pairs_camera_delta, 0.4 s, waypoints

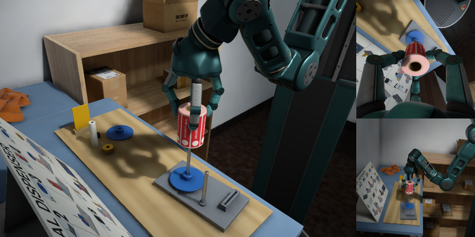R 30 -8 558, -4 86 51, 86 29 -42, 51, tips 0 -34 152, 29 16 151, -30 17 152. Camera 1344, 4 -86 -51

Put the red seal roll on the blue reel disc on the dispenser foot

position x=-2 y=+52 z=+31 rotation rx=+0.0 ry=+0.5 rz=+0.3 grip=-15 thumb thumb_x=+0 thumb_y=+21 thumb_z=-8 index index_x=-24 index_y=-14 index_z=-11 middle middle_x=+25 middle_y=-16 middle_z=-12
